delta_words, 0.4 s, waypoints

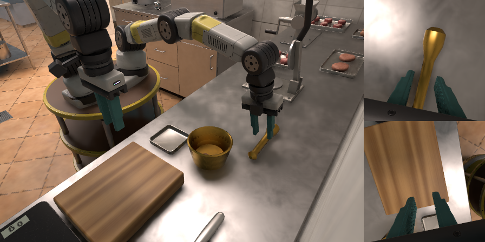R -188 367 479, 0 100 0, -77 0 64, 31. L 244 524 601, 18 98 -3, 76 -16 -64, 38. Camera 578, -3 61 79, 100 4 0

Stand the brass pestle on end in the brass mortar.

R right 0 tipaway 0 L right 7 down 33 near 7 tipaway 0
